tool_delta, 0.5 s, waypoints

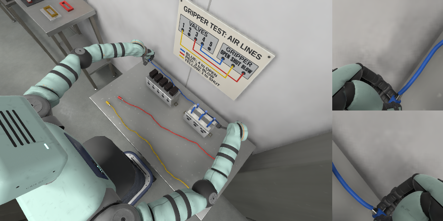R 404 820 262, 6 99 -10, 69 3 72, 8, tips 12 26 104, 18 46 106, 4 47 105. L -73 821 751, -12 98 13, -72 0 -69, 8, tips 14 -29 104, 17 -50 105, 3 -49 105. Base. Camera 882, 4 91 42, 100 -5 0

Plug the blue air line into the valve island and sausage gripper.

R492498431500500500492t506534482i497475486m500490495 L488500431500500500492t504467481i499524488m500511494 B500499500
